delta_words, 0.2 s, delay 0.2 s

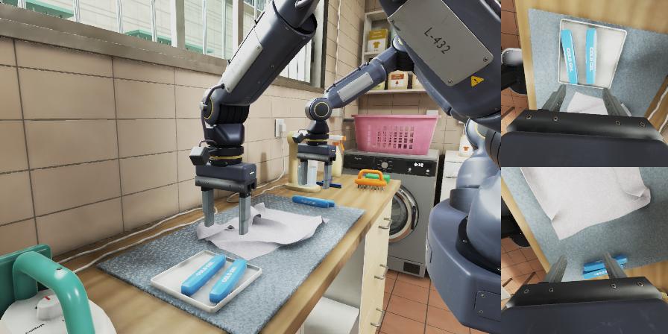R 202 207 918, 0 100 0, -71 0 70, 69. L -47 210 563, 0 100 0, -87 0 49, 70. Base. Camera 305, 0 17 99, 100 -1 0

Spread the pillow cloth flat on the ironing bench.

R up 6 near 9 ccw 13 L right 10 up 8 away 12 cw 2 B500500500
